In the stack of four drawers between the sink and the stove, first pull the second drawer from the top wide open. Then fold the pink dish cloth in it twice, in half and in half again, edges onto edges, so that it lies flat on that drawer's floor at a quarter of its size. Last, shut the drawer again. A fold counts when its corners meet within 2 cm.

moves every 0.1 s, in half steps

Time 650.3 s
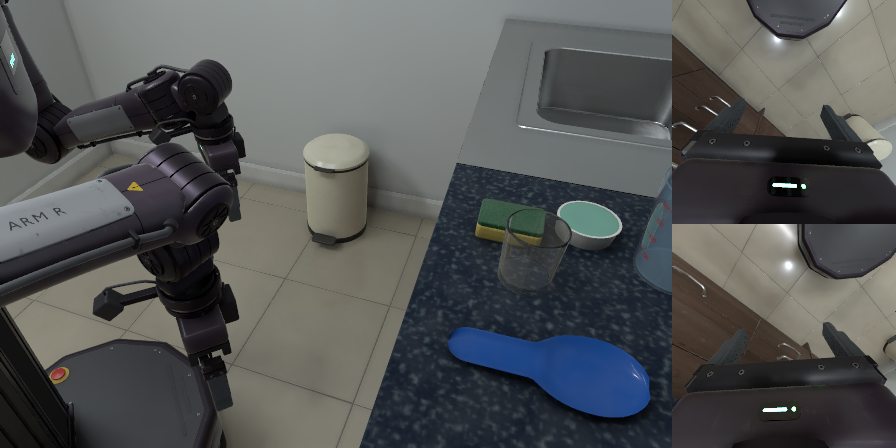C539 R458635349500600500459500591110e424544289 L450631436500600500459500591110e368608459

R498498501 L498498501
L500500500
L508500498501506496500
L521502492504514491500
L533504486508522485500
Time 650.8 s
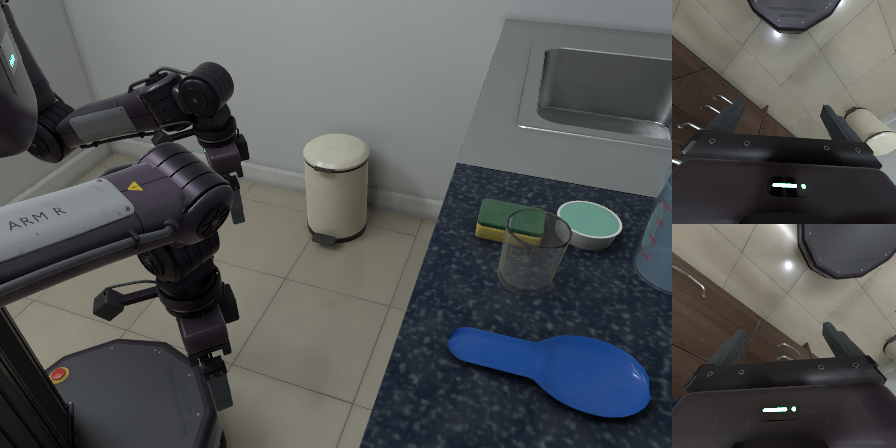C539 R458635349500600500459500591110e424544289 L453632435505600502466500594110e369608460

L546506478511530480500
L556510471514538475500
L565512464514548471500
L569516457516556470500
L568522449518562470500
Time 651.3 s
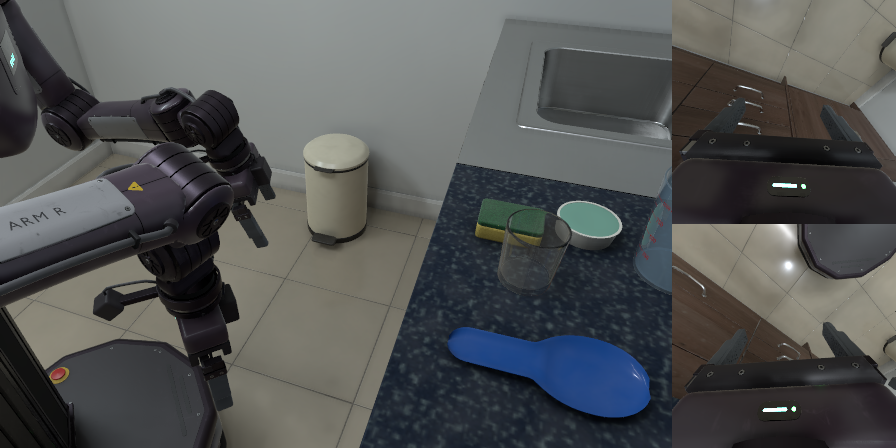C539 R459635349500600500459500591110e424544289 L471636425532594509508488599110e378605466

L565530445520570469500
L557540446523576472500
L544552452525580478500
L532566466524582483500e548466542
L517580487526584488500e549460546
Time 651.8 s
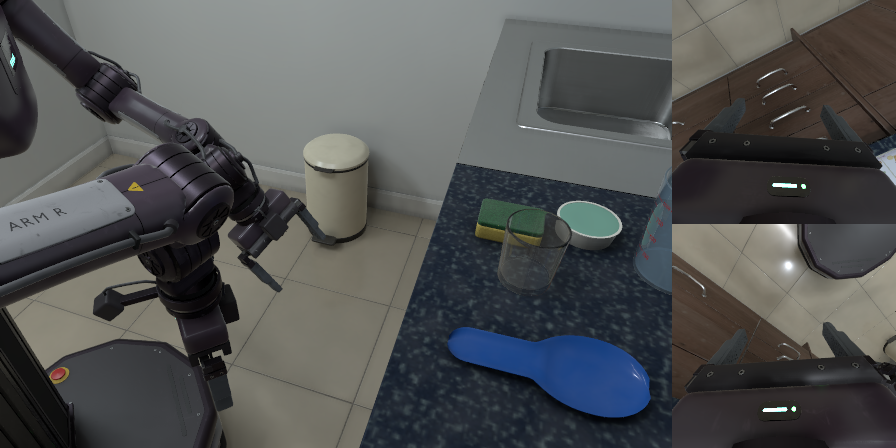C539 R459635349500600500459500591110e424544289 L484651412553585497567460563110e392597478

L504592515526580497500e549454546
L495596547526576505500e546450545
L489594582526570511500e544446543
L483586613526564517500e541442540
L479570642525554522500e536442537
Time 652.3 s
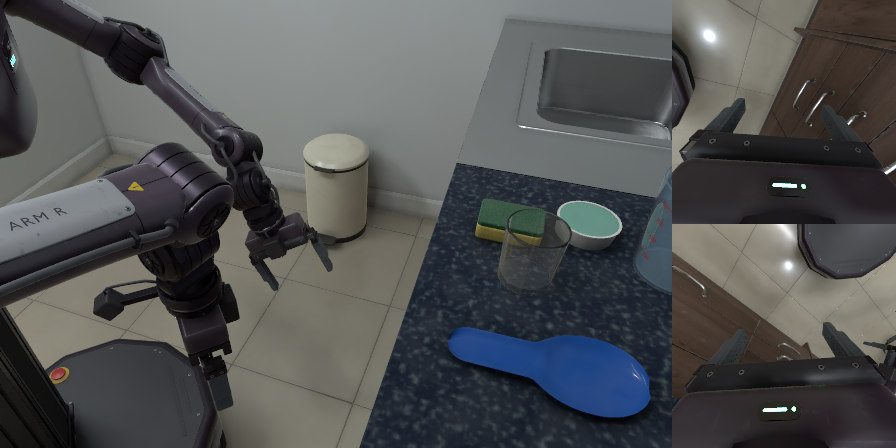C539 R459635349500600500459500591110e424544288 L482677433539591487592461496110e404583490

L476550661522544525500e531442535
L477528671519534528500e528442531
L480506673516524527500e524444526
L479488664514518525500e519448522
L480474652513512521500e516452518
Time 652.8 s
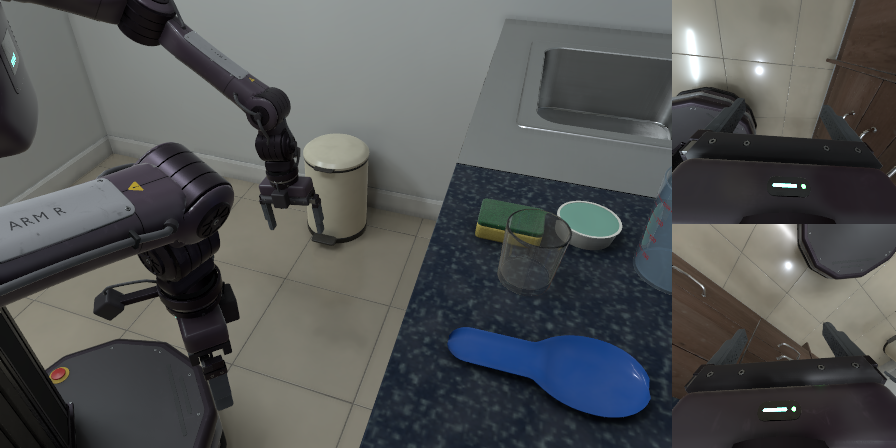C539 R459635349500600500459500591110e423545288 L477680479513599495593486466110e410568500

L481466635509506518500e515458514
L483462613506502515500e512464511
L487464591506500513500e509474504
L489470568505500509500e509482502
L491478542502500506500e506488498
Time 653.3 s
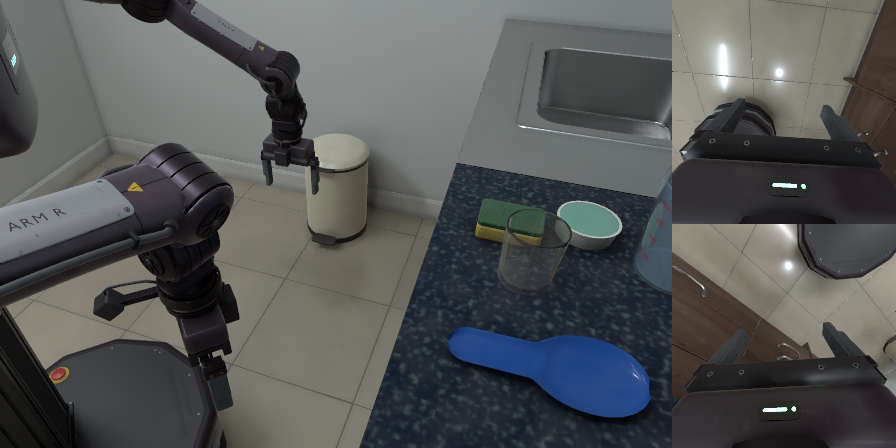C539 R459635349500600500459500591110e423545288 L473672505501600500594499465110e412558504

L494488523
hold
hold
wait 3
L496496499
hold
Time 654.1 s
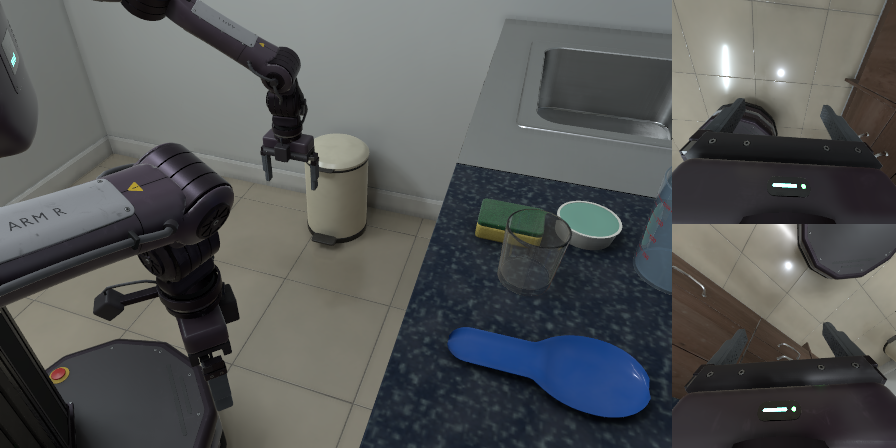C539 R459635349500600500459500591110e423545288 L473671507500600500593500464110e412557505

hold
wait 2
R498500501
R501502502
R503506503501502498500
R503510503503502497500e496508499
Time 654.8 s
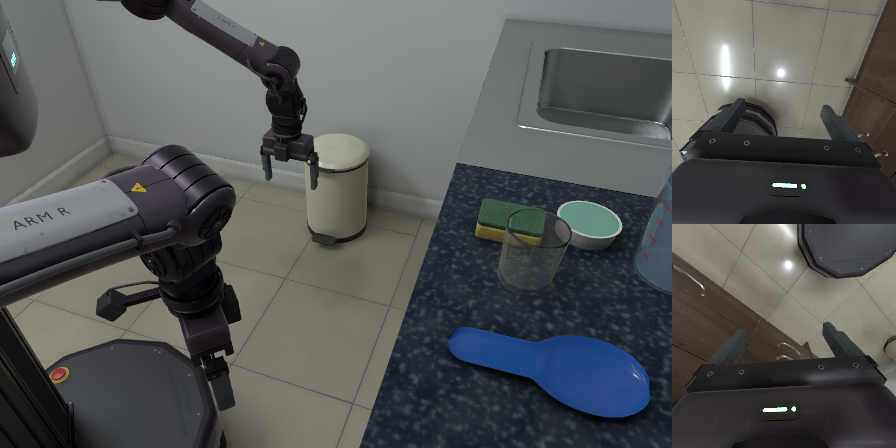C539 R459636349501600500460500592110e424544289 L473671507500600500593500465110e412557505

R505514503503502497500e494516500
R508516506505502496500e497516503
R509518510505502496500e498514501
R512522511505502494500e501516504
R514528513507502494500e499520504
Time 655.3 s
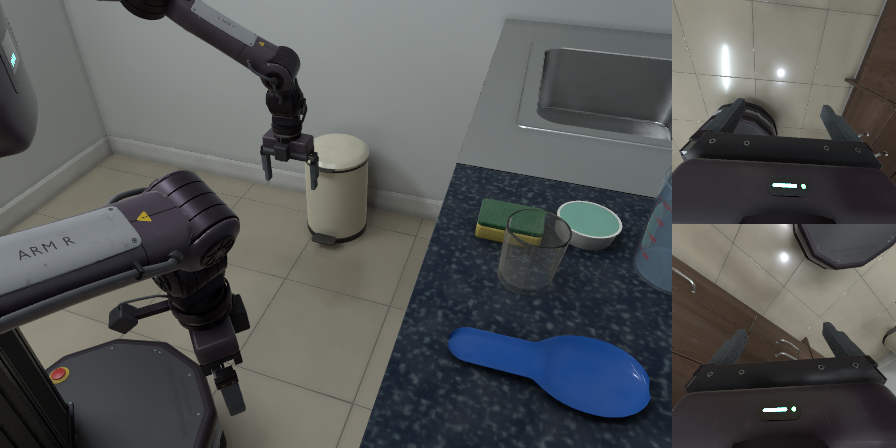C539 R462642351504600505461497592110e422549289 L473671507500600500593500465110e412557505

R512532513507504494500e497524505
R513532517507502494500e498528507
R514536521507500494500e501532510
R516540525504500493500e503534512
R515542529504500493500e504540515
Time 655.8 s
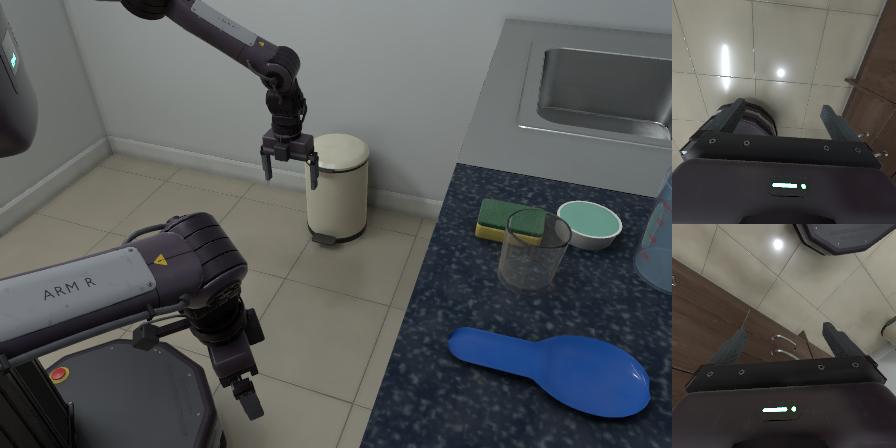C539 R467652356509599510462494593110e421558291 L473670507500600500593500465110e412557505

R513544532504498493500e505540517
R511546536504498493500e508542521
R512546542504496491500e513540523
R511546545502492491500e518540526
R512546547499490490500e522540531
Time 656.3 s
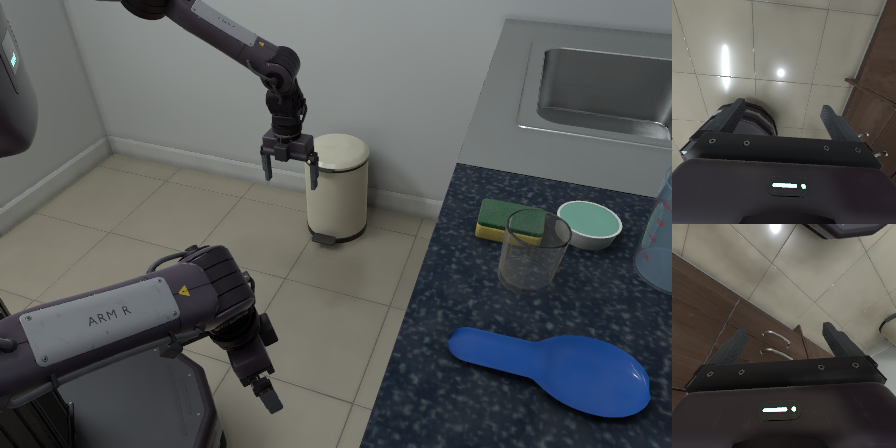C539 R471666367516598513458495591110e424568297 L473671507500600500593500464110e412557505

R513544550497490490500e525540534
R513542550495488489500e530536539
R513538550492484488500e535532540
R515534550492482486500e537528541
R518532547490482486500e540524545
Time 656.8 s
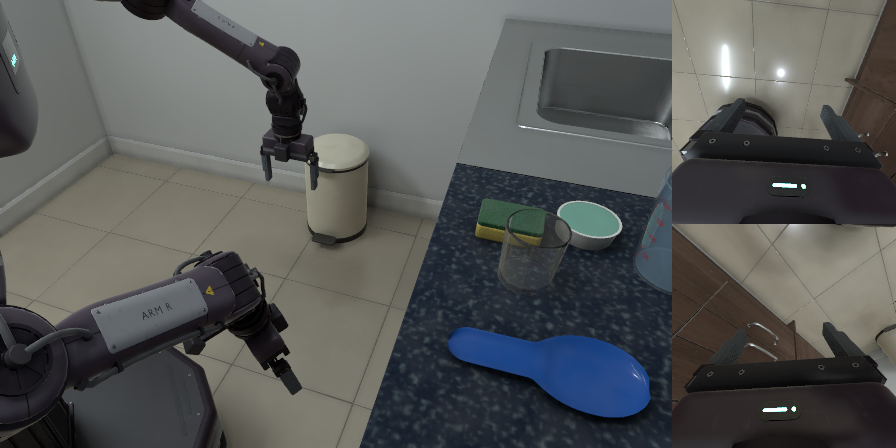C539 R475678381525596510446505584110e432578307 L473671507500600500593500464110e412557505

R523528543487480485500e543518546
R528522540486478481500e543514548
R531516535484478480500e543508548
R535510527482478480500e545502547
R540504522481478478500e545498545
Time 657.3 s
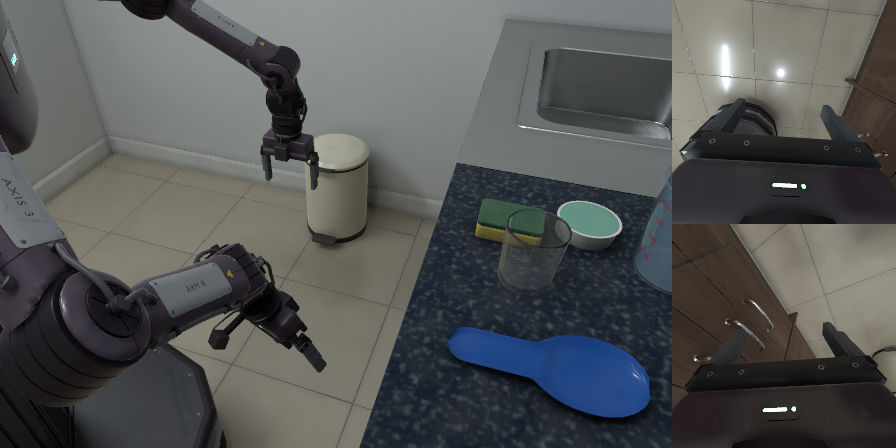C539 R484684391540592502433527569110e444580320 L473671507500600500593500465110e412557505

R545500518481480478500e543494546
R548496513481480478500e540490545
R552490508481482477500e538488543
R554484505481482477500e535486540
R557478502481484477500e532484539
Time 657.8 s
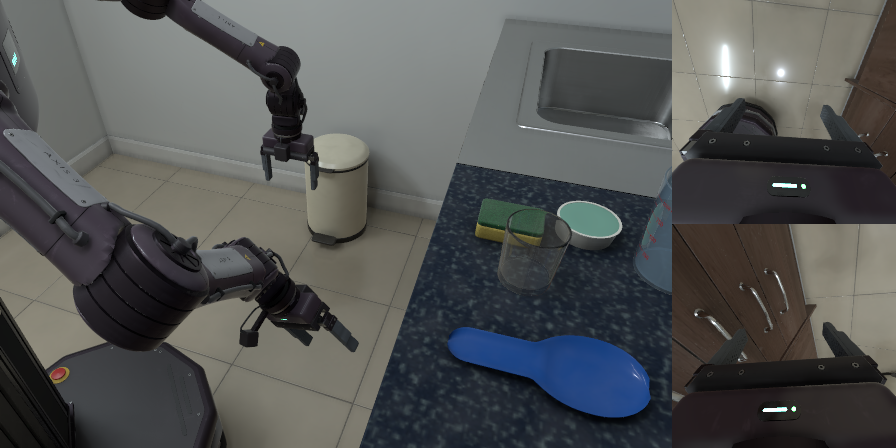C539 R498683395559581496430553548110e455577331 L473671507500600500593500464110e412557505

R558476498481486477500e529482535
R556474498483486478500e529482533
R553470497486488479500e525482528
R549468496486490481500e520482525
R543470498487492483500e516484525
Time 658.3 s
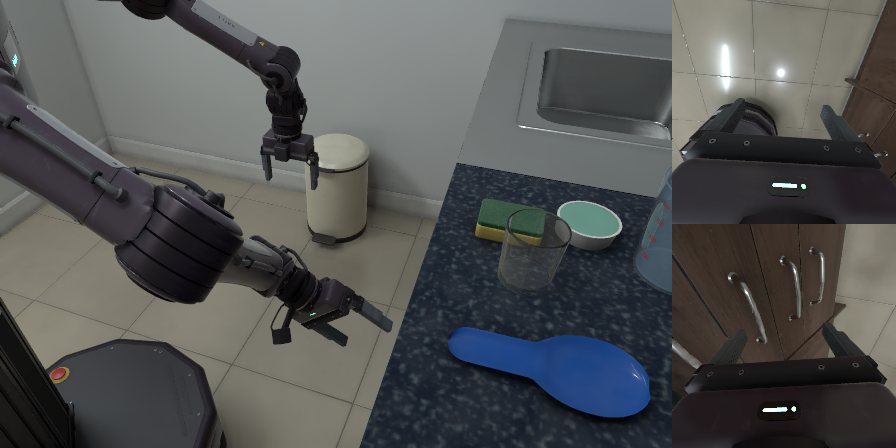C539 R514675394575566492439573530110e463571339 L473671507500600500594500465110e412557505

R539474497489492484500
R532476495490494488500
R524480497493496490500
R516484499496498493500
R508490500
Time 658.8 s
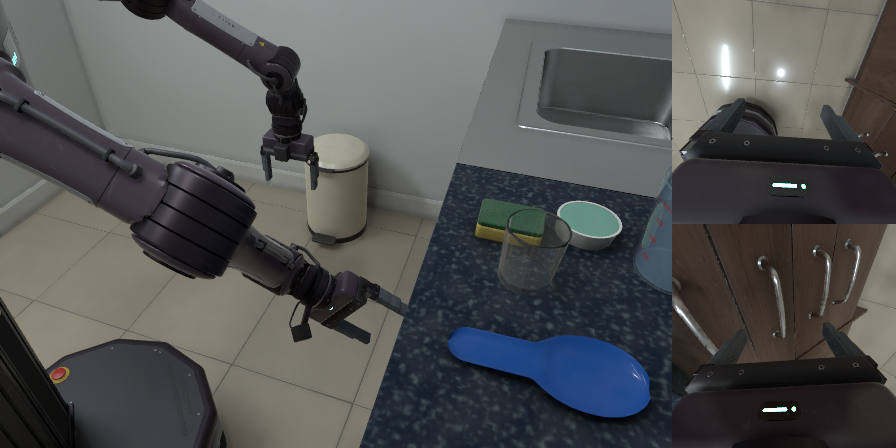C539 R523670393582557491446581521110e465568342 L473671507500600500593500464110e412557505

R502496499499500498500
hold
hold
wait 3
R496496499
hold
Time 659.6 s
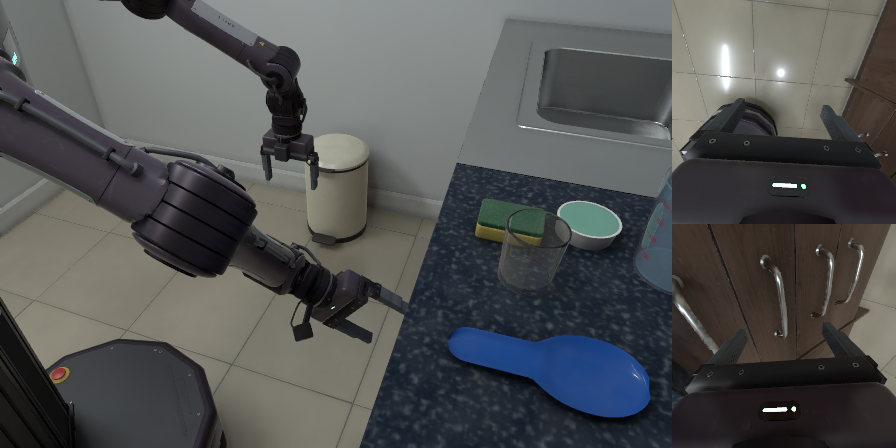C539 R523669393582556491446582521110e465568342 L473671507500600500593500465110e412557505

hold
hold
R508502498500500500460 L496498499500500500460
R518510497500500500460 L496498499500500500460
R530520497500500500460 L498498501500500500460
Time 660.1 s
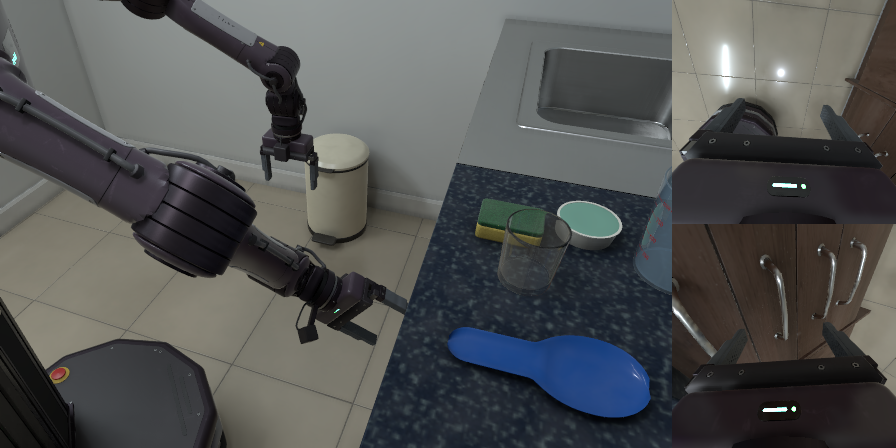C539 R526671393582556491446582521110e465569343 L473671507500600500593500465110e412557505

R541528496
R538528495 L496498499500500500460
R534522496500498500460 L496498499500500500460
R528518496500500500460 L498498501500500500460
R522514498500500500500 L498498499500500500472
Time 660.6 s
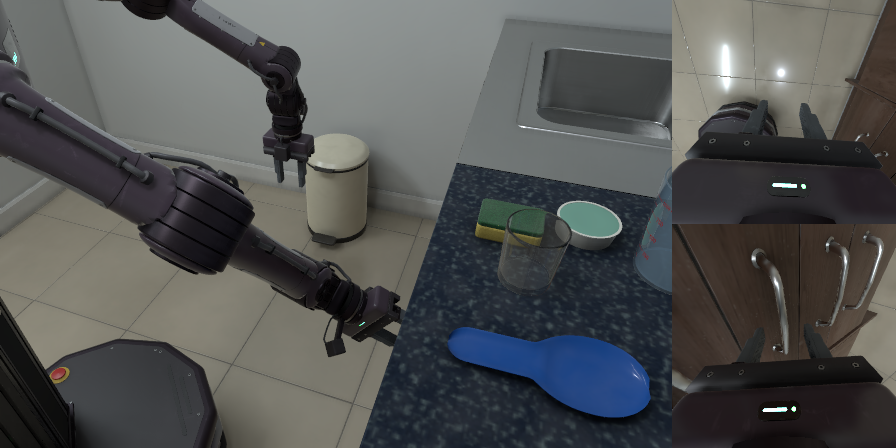C539 R536678392582556491446582521048e463574350 L473671507500600500593500464039e412557505

R520512496
R518512497
R516510497
R513506500
R506502498
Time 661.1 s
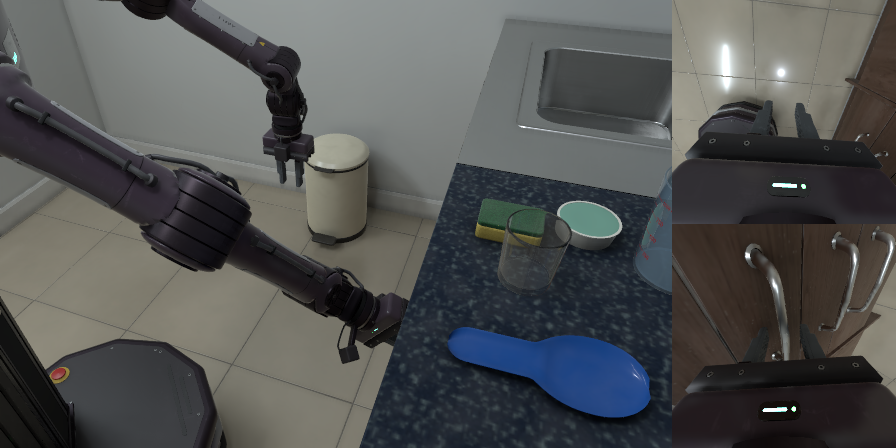C539 R541682391582556491446582520044e462578354 L473671507500600500593500464032e412557505

hold
R498498499
R498498501500500500460
R498498501500500500460
R498496501500500500460
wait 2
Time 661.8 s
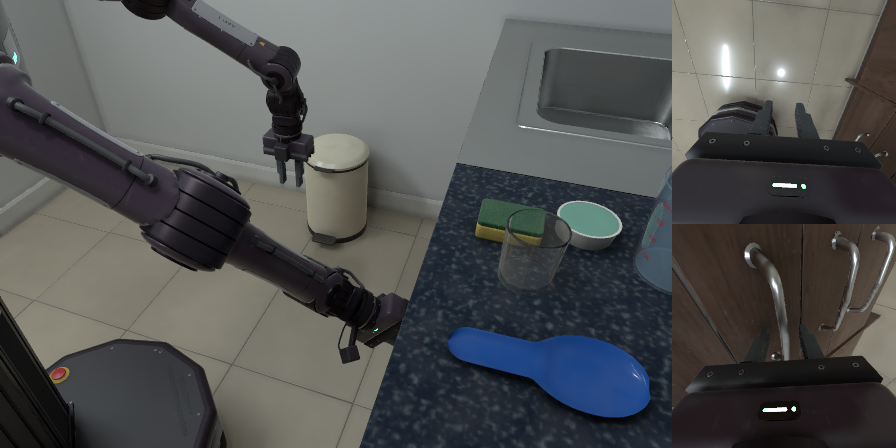C539 R541682391582556491446582520035e461578354 L473671507500600500593500465032e412557505

R498498499499500498465
hold
hold
hold
hold
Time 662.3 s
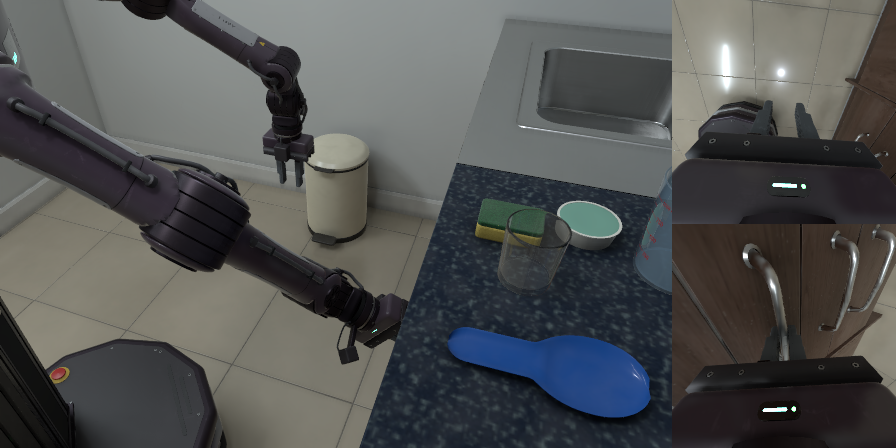C539 R541682391583556491447582521011e461578355 L473671507500600500593500464032e412557505

hold
hold
R490496503
R479496506e505494503
R456496515
R432496524
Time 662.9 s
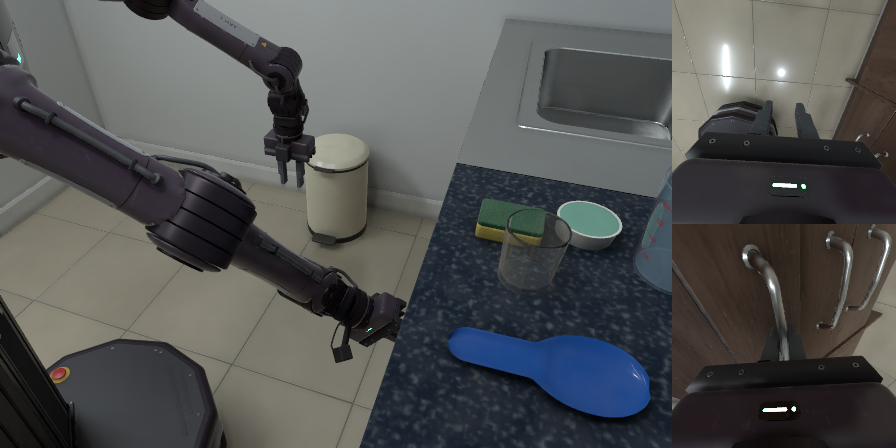C539 R537682393583555490448582522011e462577354 L473671507499600500593501464032e412557505

R404498536
R393498540
R395498539
R397498539
R395498539
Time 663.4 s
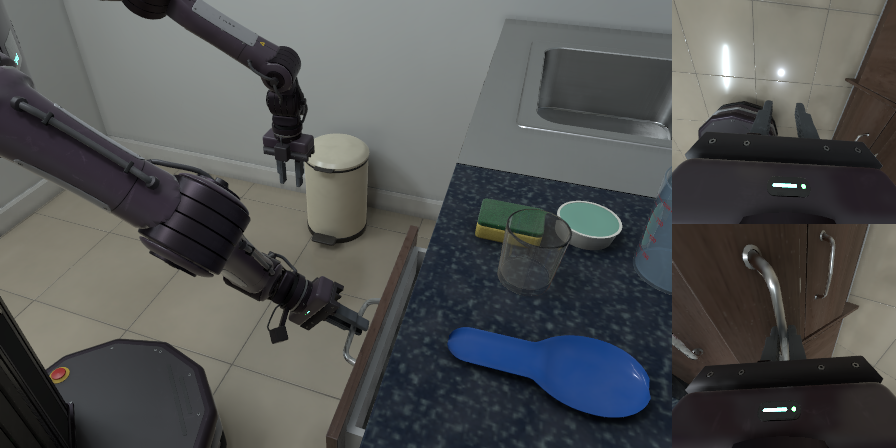C539 R510682403583555491448582522011e461579353 L473671507500600500593500464032e412557505

R391498540 L496498499
R391498540
R393498540
R393498540
R393498540
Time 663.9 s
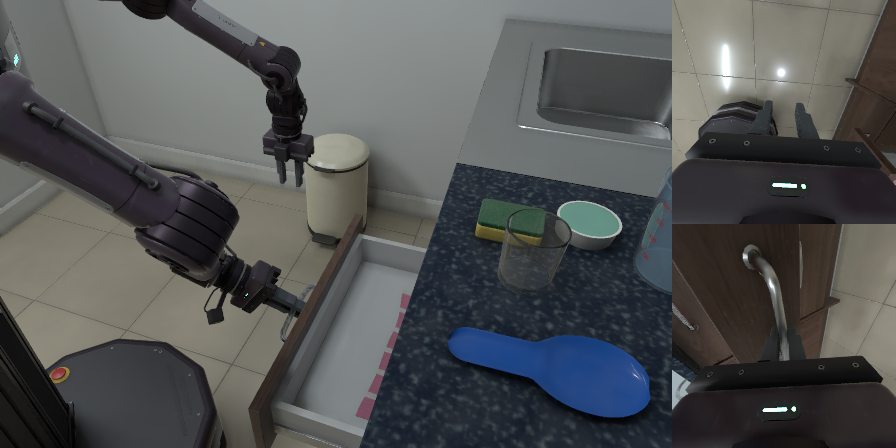C539 R481682414583555491448582522011e456584361 L473671507500600500593500465032e412557505

R391498540
R391498540
R391498540
R391498540
R395498539
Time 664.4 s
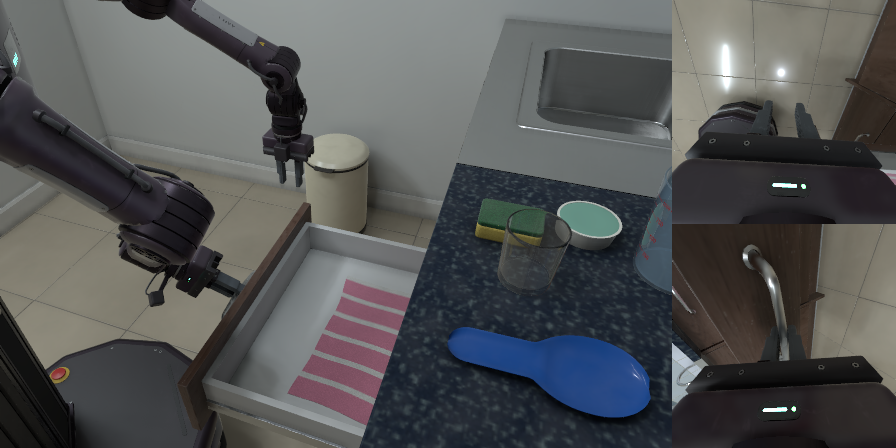C539 R453682425583555490448583522011e446592372 L473671507500600500593500464032e412557505

R399498538
R413498532
R430498525
R453498516
R469498509
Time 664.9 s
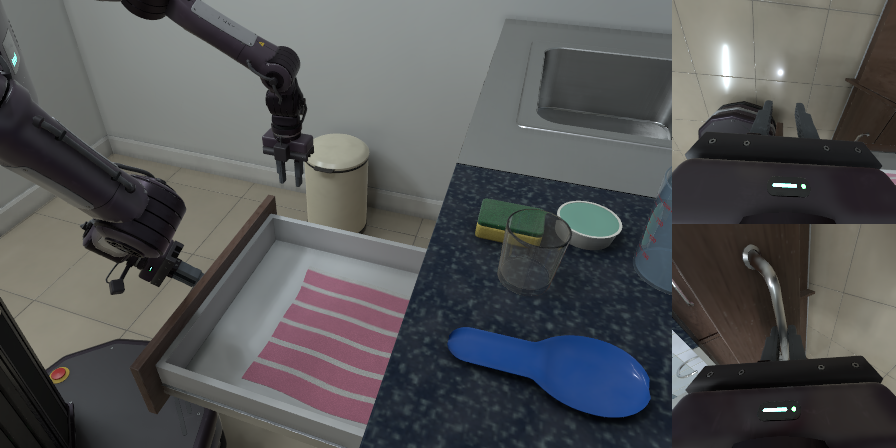C539 R434682432583555491448582522011e434597381 L473671507500600500593500465032e412557505

R487498504
hold
hold
R496498499499498502534
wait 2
R498498499
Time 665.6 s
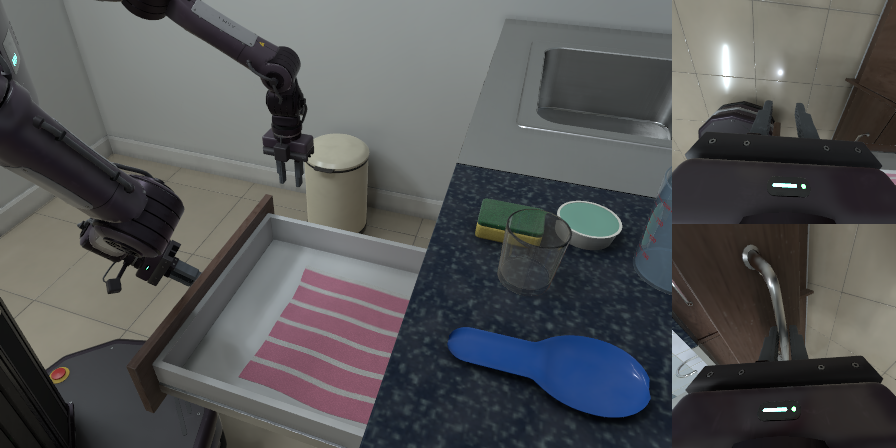C539 R433682432583556491447582521029e434598382 L473671507500600500593500464032e412557505

hold
hold
R500498500
R492492500
R480480502500498500500
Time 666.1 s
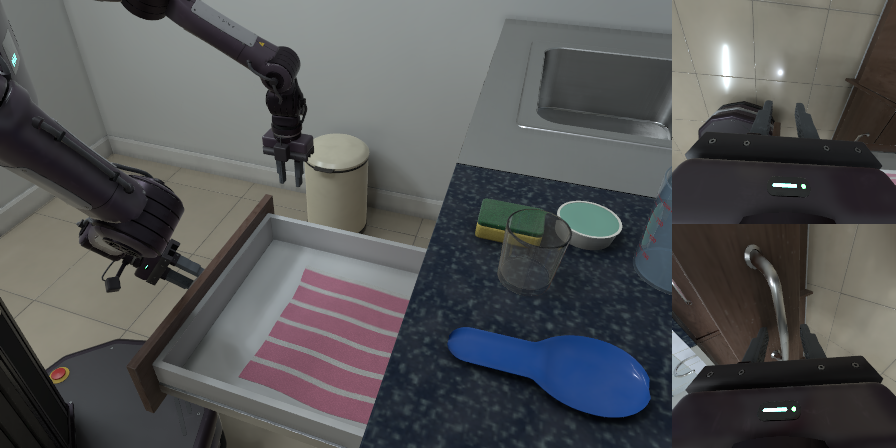C539 R432681433582556491447582521045e434598382 L473671507500600500593500464032e412557505

R467460501501494502500
R463442501500488506493
R479434498501478510500
R496434495503472512489
R504432493504468513500
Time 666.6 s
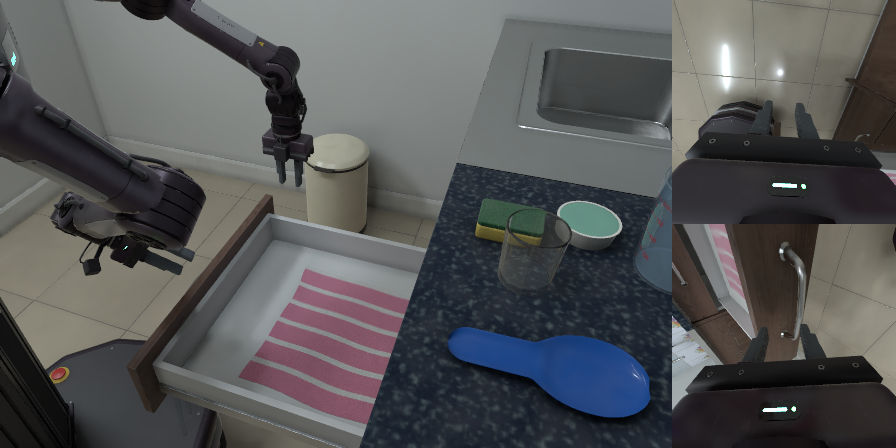C539 R426666433578562505438577512045e445592379 L472671507500600500593500465032e412557505

R509434489502470514487e569452457
R531438478501480512500
R556444463501492510500
R576460453502504506500 L501490489
R584472446502514506500 L503478476
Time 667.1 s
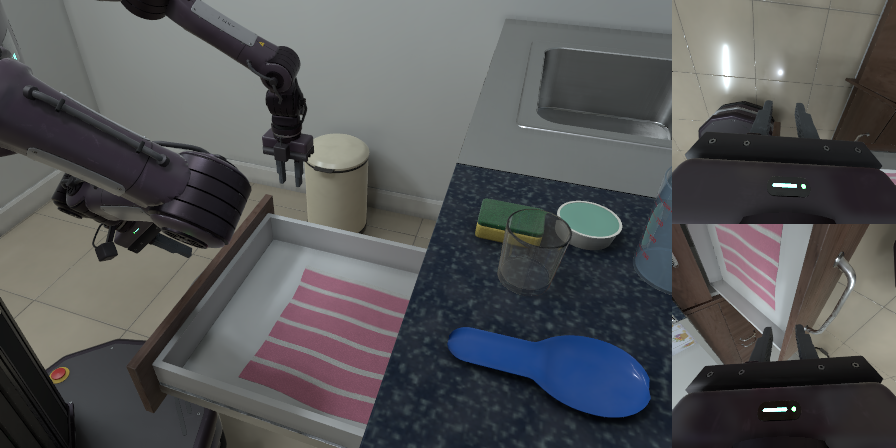C539 R437651425569570517429570504032e462577362 L473670506500600500593500465032e412556505

R579476442500520513500 L507460460498500499500
R564478440499520519500 L508448443496500499500
R539480447500516523500 L511442436496500501500
R519482459501512525500 L511442436496500501500
R511486468500510523500 L510448441494500500500
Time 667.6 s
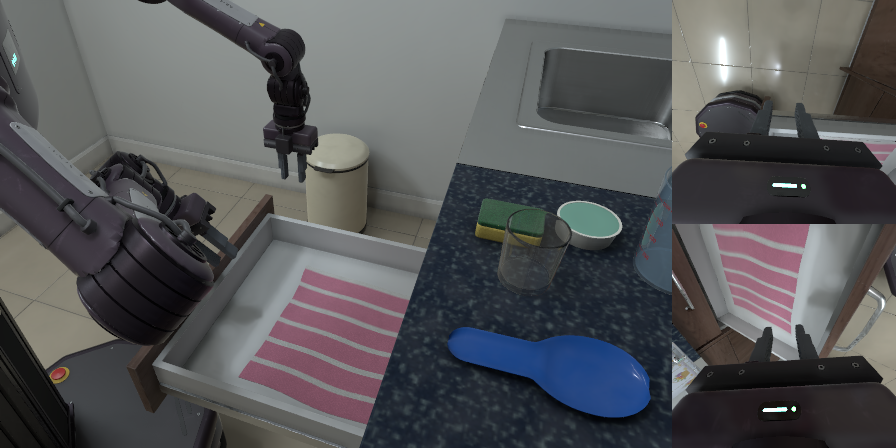C539 R452645411556583506418555516032e453577327 L476657492500600497594499465032e413549507

R510488470500508521500 L508454448
R509486474501506518500 L507460454496500501500
R509488472501508516500 L509462454496500501500
R510486470499508519500 L510464447496500501500
R511486466498508521500e379550506 L510466443
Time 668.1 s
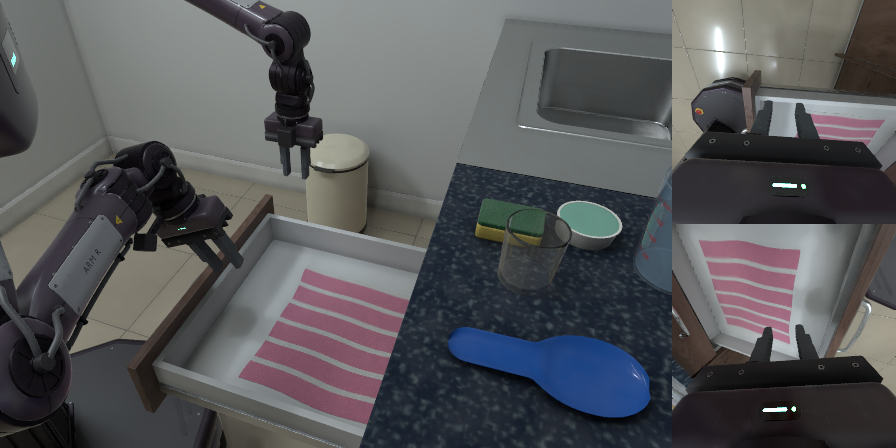C539 R455641403539592503410537522032e421589313 L479646477499600493594498465032e416545504

R509486460498510521500e386546525 L511466436496500499500
R513480450499512525500e387546548 L513466423e525486464
R516478441500512529500e403544566 L516468412496500501500
R514478440501512531500e441534567 L517468409494500502500
R512478449500512527500e479526556 L515474423
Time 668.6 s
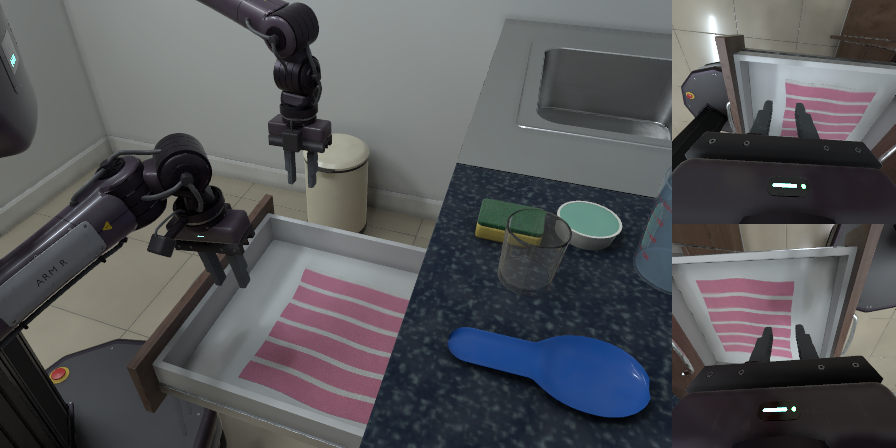C539 R459636388514599500406513531032e393600325 L484637455499599489594497465032e422542494

R509484466499508519500 L511482445498500499500
R504490484499504511500 L505490467498500499500
R499494496499502504500 L499494488
R498496501
L498498501
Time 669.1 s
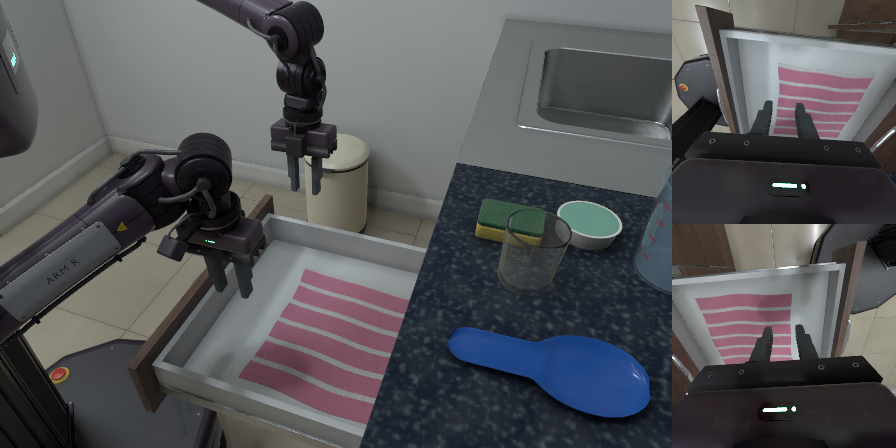C539 R461634382504600499406504535032e392603330 L486634447499599488594496465032e424541489

hold
hold
hold
L496498501
R497498503
hold
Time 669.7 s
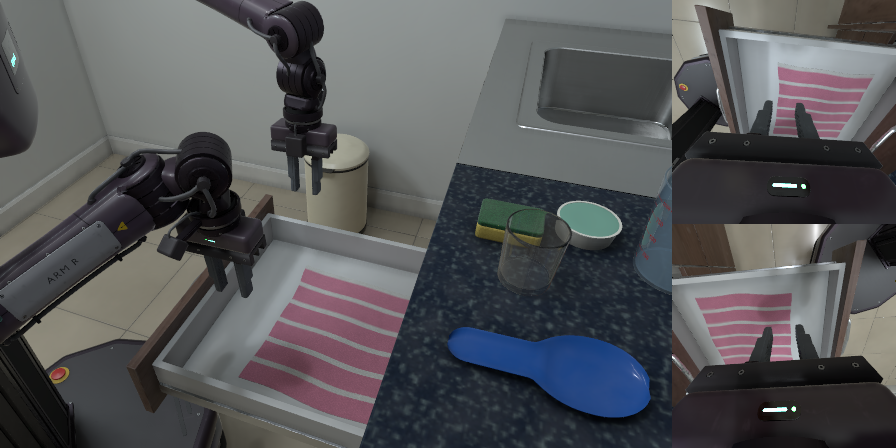C539 R461634383504600499406504535032e392603330 L486634447499599488594496465032e424541489

hold
hold
R498502501 L498502501
R498512501e506516505 L498512501e501516496
R498526501e507532504 L496526501e501530496
R498538501e506542505 L496538501e501540498
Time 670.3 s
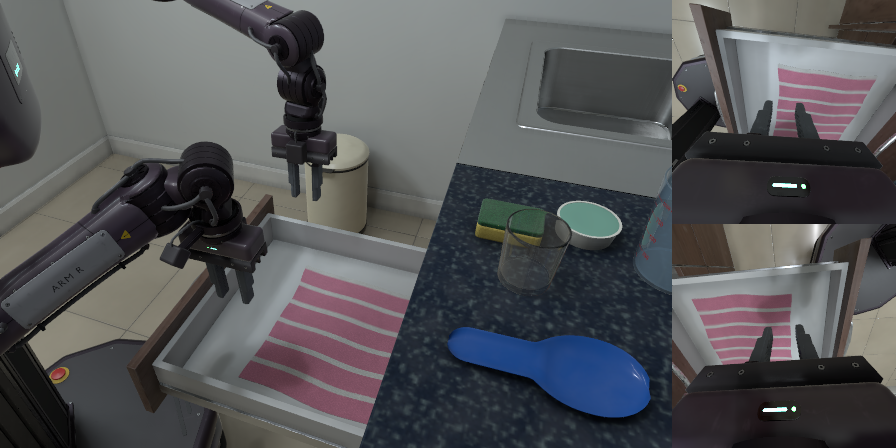C539 R461640383504600499406504535032e392608330 L486640447499599488594496465032e424547489

R498548501e502544506 L498546501e501546496
R498552501e498544507 L498552501e502550493
R496546501e502542506 L498546501e502546493
R496538501e503542503 L496538501e501542496
R498536501e505542503 L496536501e501540498
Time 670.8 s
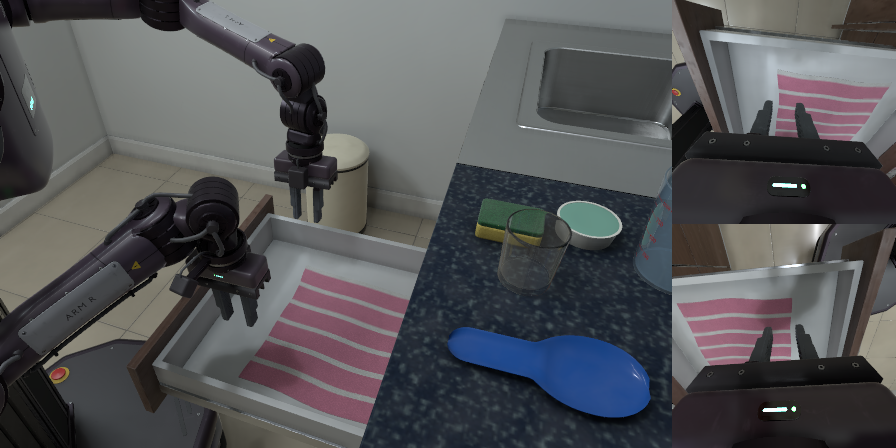C539 R461652383504600499406504535032e392618331 L486652447499599488594497465032e424557488

R498540501e504542505 L498540501e501542496
R498540501e504542505 L498538501e501542496
R498538501e505542503 L498538501e501542498
R498538501e505542503 L499538502e501542498
R498538501e503542503 L496538501e501542496
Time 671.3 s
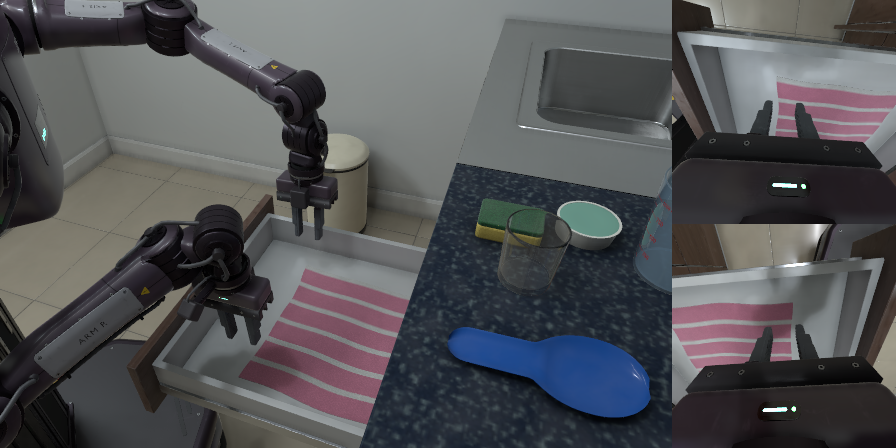C539 R461663383504600499406504535032e392629331 L486663447499599488594496465032e425569488

R498536501e505542503 L496536501e501538498
R498526501e511542501 L498526501e502534499
R498512501e511528501 L498512501e502522499
Re505510503
hold
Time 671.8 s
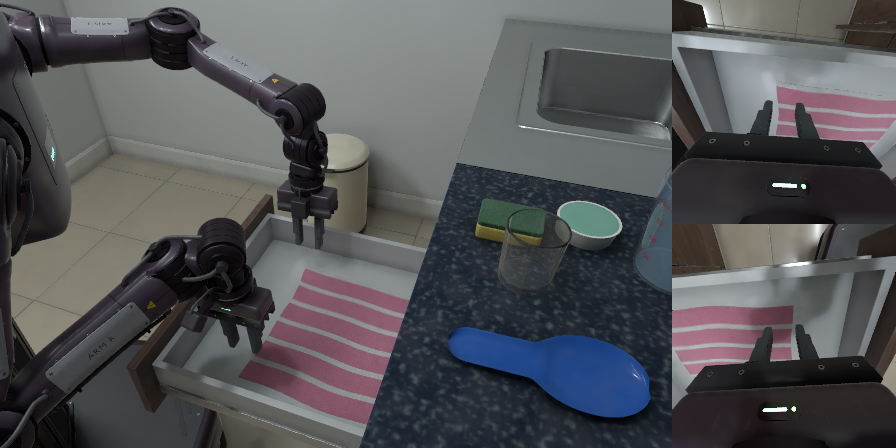C539 R461668383504600499406504535032e393637330 L486668447499599488594496465032e424576489

hold
hold
hold
R500498500
R507496502497500497500
R520492503495500491500
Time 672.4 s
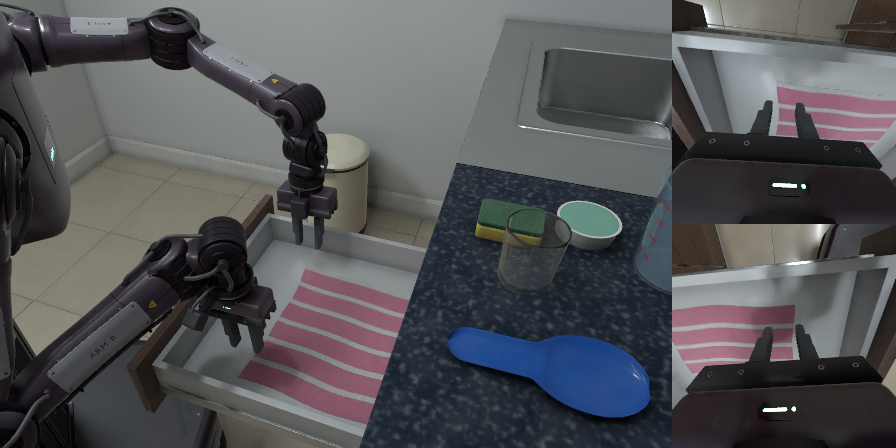C539 R463667383507600497407507535032e395637329 L486668447499599488594496465032e424576489

R532488503494500485500e525498493
R543482506491498478500e532496489
R557476508492498471500e545492483
R567470514492498467500e555488480
R570464519493498462500e560484476
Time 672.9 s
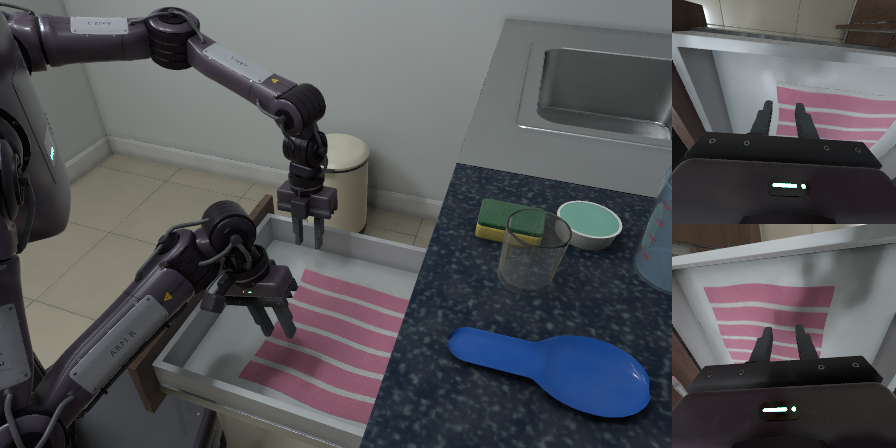C539 R478662385531595490411532532032e405635325 L486668447499599488594496465032e424575489

R567458528497496461500e560480476
R555456538501494462500e558478477
R541456548506492463500e554474478
R528458554511490466500e550472477
R516464556514486469500e550468477
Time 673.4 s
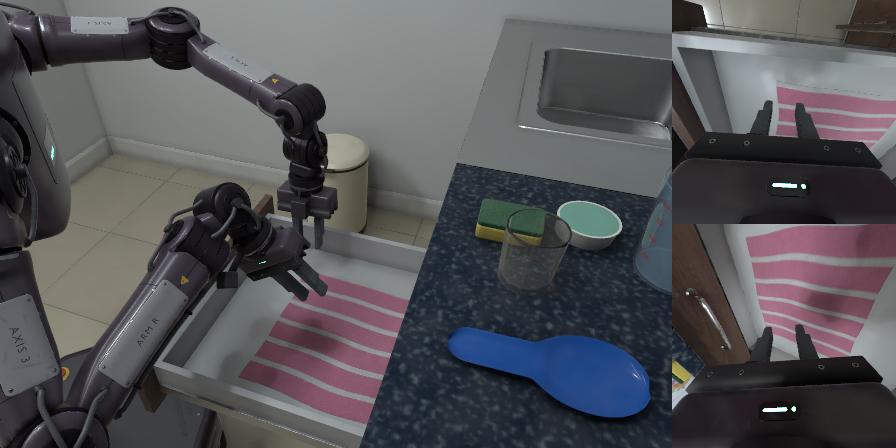C539 R491650397562579497425560529032e421627318 L486668447499599488594496465032e424575489

R506472555515484475500e547464476
R494482550518484482500e543460477
R485492540518484489500e539456476
R475504528515484496500e535456477
R468516513513486502500e531454476
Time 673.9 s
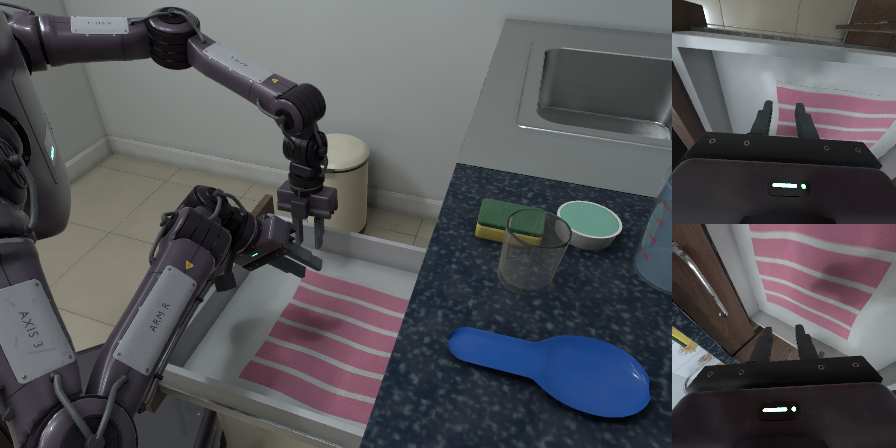C539 R488648407570569518429565528032e435614311 L486668447499599488594496465032e424575489

R466526497509490508500e526452476
R465532481506494513500e520452477
R466534468503498516500e517454478
R466536454499502517500e513456482
R469534444497506518500e509456483
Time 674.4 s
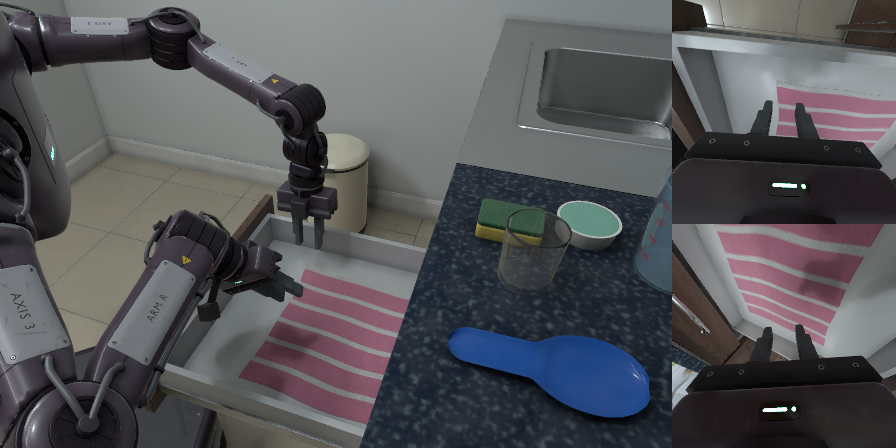C539 R479657399560577521421554528032e441599304 L486668447499599488594496465032e424576489

R472530439495510518500e508460485
R476524438492512517500e505466488
R479520442492512515500e505470490
R480516447493512512500
R485510456495510510500
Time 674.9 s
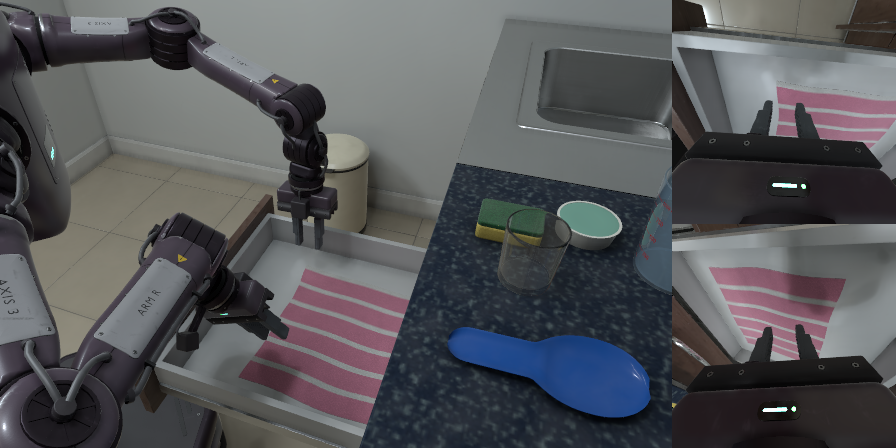C539 R474663383551586510417545534032e441589300 L486668447499599488594496465032e424576489

R490506467496508507500
R494504479495506506500
R495502491
R498500499
hold
hold
